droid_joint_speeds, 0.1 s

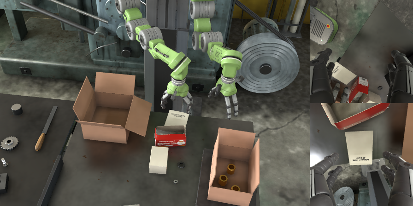R joints -32 61 32 16 126 140 -104, 605 127 106, -1 -1 -100, -14 -99 1, 98, tips 18 -58 146, 18 56 148, -18 56 148, -18 -56 148. L joints 15 32 77 8 110 160 -50, 591 336 132, 0 0 -100, 82 57 0, 126, tips 18 74 146, 18 -74 146, -18 -74 146, -18 74 147. Torso joints 647. Camera 1769 180 1243, -71 -9 -69, -14 99 1

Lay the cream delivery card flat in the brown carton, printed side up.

[-0.02, -0.15, -0.23, 0.23, 0.19, -0.28, 0.22, 0.19, 0.000, 0.000, 0.000, 0.000, 0.000, 0.000, 0.000, 0.000, 0.000, 0.000, 0.000, 0.000, 0.01, 0.00, -0.01, 0.01, 0.01, -0.01, 0.00, 0.00, 0.000, 0.000, 0.000, 0.000, 0.000, 0.000, 0.000, 0.000, 0.000, 0.000, 0.000, 0.000, 0.001]
